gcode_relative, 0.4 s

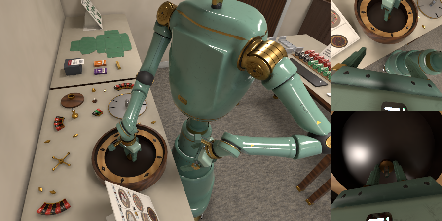R 408 -55 869, 1 0 -100, 18 -98 0, 37. L 268 194 1026, 27 -58 -77, -90 -43 0, 110. Base. Camera 669 512 1754, -47 -56 -68, -78 62 3

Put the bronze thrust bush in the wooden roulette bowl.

T1 G91 G1 X-0.2 Y-0.7 Z-0.5 A0.0 B0.0 C0.0 S52.2
